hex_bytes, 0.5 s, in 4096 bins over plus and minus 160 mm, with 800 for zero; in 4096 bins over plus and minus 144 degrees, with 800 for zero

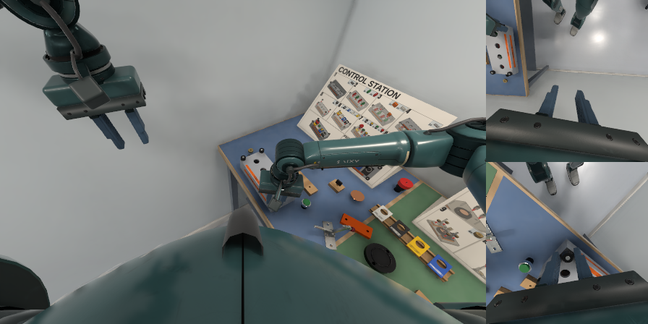R 99 500 264, -2 100 2, -99 -2 13, 27. L -216 236 256, 0 100 -1, -94 0 -34, 33. Base. Head 0 50. Camera 1430, 0 77 64, 100 0 0

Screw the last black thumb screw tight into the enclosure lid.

7FF8017F4802803539C19800800800800800800B20800800800800800
